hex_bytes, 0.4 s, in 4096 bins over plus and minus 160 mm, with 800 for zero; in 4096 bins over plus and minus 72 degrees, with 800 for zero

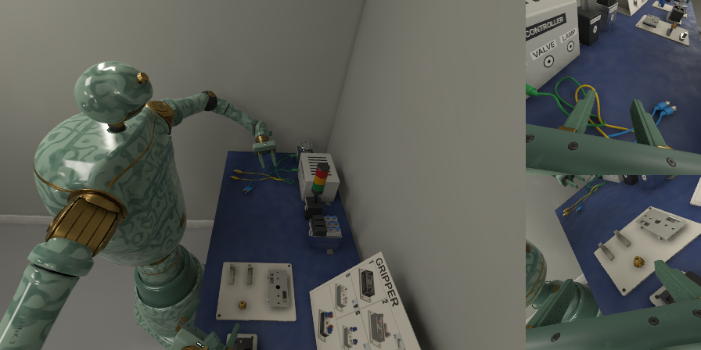R -100 708 229, 24 50 83, 88 24 -40, 110. L 57 750 925, 26 48 -84, -96 2 -29, 49. Base. Camera 835, 2 66 75, 100 -3 0

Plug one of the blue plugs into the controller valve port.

8008008008008008000008809A38EC66C7B18FB8CE800800800
